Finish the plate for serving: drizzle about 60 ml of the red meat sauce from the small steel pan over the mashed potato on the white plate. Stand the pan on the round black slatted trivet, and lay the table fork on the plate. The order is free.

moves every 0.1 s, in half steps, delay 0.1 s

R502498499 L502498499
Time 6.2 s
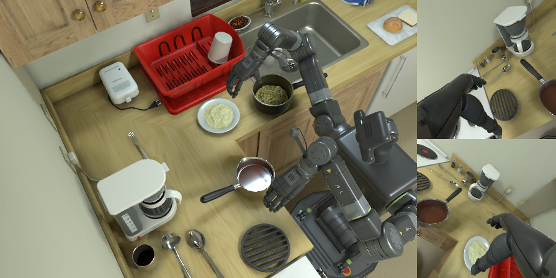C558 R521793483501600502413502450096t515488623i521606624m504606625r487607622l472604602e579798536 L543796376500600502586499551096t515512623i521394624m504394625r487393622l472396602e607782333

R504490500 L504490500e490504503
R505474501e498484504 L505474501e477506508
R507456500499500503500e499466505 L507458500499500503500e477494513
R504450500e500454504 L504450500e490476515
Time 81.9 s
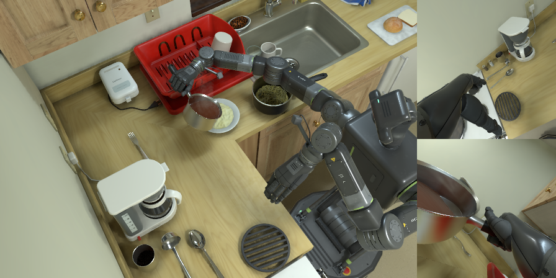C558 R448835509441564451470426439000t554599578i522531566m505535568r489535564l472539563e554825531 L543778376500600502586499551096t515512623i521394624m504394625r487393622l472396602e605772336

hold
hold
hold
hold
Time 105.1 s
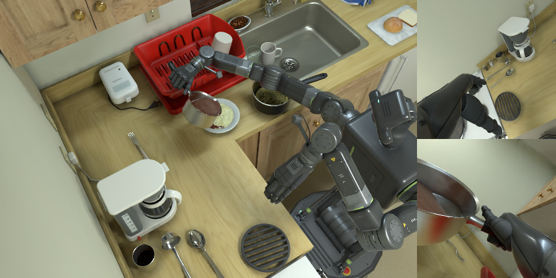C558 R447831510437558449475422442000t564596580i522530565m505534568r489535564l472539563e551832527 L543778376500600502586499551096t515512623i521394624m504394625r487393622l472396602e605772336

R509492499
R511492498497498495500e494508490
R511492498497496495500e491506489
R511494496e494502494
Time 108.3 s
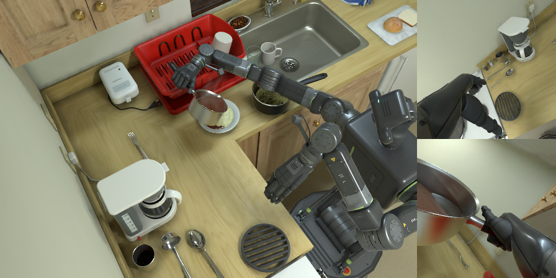C558 R451831509442558442482422440000t564595580i522530565m505534568r489535564l472539563e549831524 L543778376500600502586499551096t515512623i521394624m504394625r487393622l472396602e605772336

hold
hold
hold
hold
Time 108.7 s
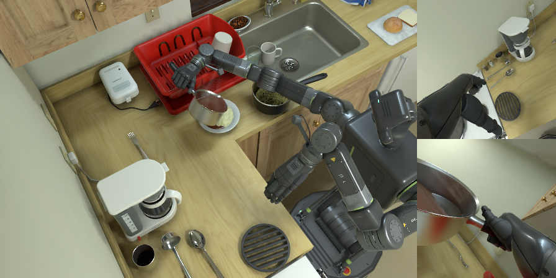C558 R451831509442558442482422440000t564595580i522530565m505534568r489535564l472539563e549831524 L543778376500600502586499551096t515512623i521394624m504394625r487393622l472396602e605772336

hold
hold
hold
hold
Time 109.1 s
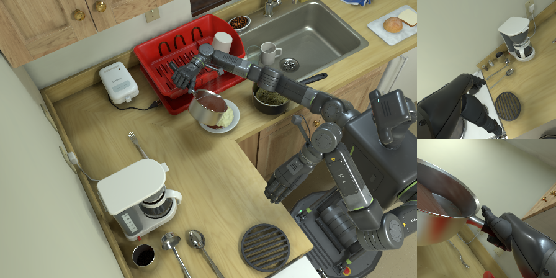C558 R451831509442558442482422440000t564595580i522530565m505534568r489535564l472539563e549831524 L543778376500600502586499551096t515512623i521394624m504394625r487393622l472396602e605772336

hold
hold
hold
hold
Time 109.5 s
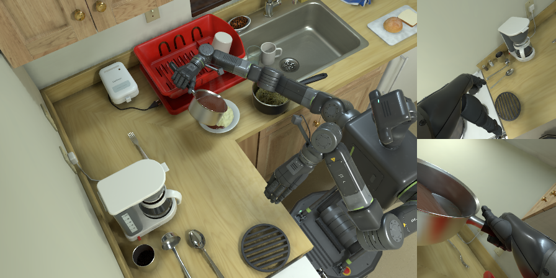C558 R451831509442558442482422440000t564595580i522530565m505534568r489535564l472539563e549831524 L543778376500600502586499551096t515512623i521394624m504394625r487393622l472396602e605772336

hold
hold
hold
hold
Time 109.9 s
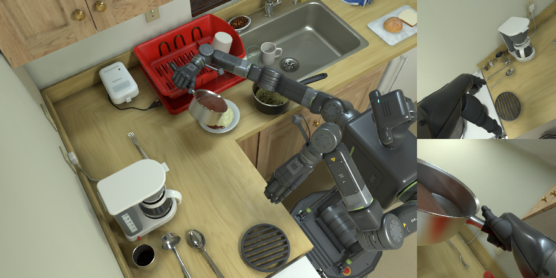C558 R451831509442558442482422440000t564595580i522530565m505534568r489535564l472539563e549831524 L543778376500600502586499551096t515512623i521394624m504394625r487393622l472396602e605772336

hold
hold
hold
hold
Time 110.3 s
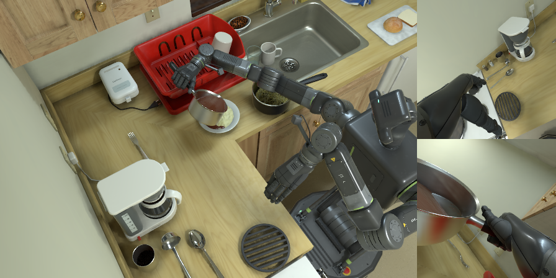C558 R451831509442558442482422440000t564595580i522530565m505534568r489535564l472539563e549831524 L543778376500600502586499551096t515512623i521394624m504394625r487393622l472396602e605772336

hold
hold
hold
hold
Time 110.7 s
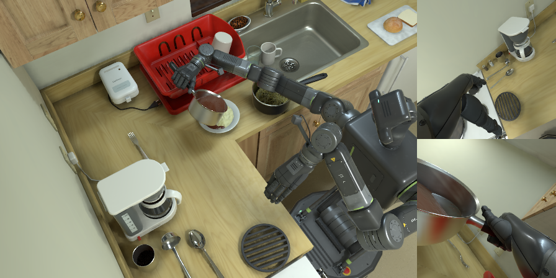C558 R451831509442558442482422440000t564595580i522530565m505534568r489535564l472539563e549831524 L543778376500600502586499551096t515512623i521394624m504394625r487393622l472396602e605772336

hold
hold
hold
hold
